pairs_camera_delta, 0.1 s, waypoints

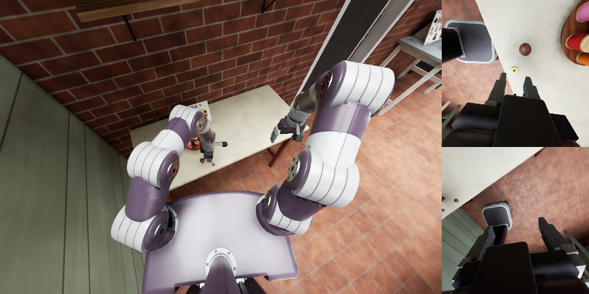R 296 -40 731, 0 51 86, 100 -8 5, 94. L -67 62 931, -2 51 86, 4 -86 51, 38. Base. Camera 1741, 0 -51 -86

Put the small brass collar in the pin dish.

R: position x=+0 y=+0 z=+0 | L: position x=+16 y=+13 z=+20 rotation rx=+0.1 ry=+0.5 rz=-0.6 | base forward=+0 left=+0 turn_left=+0.0
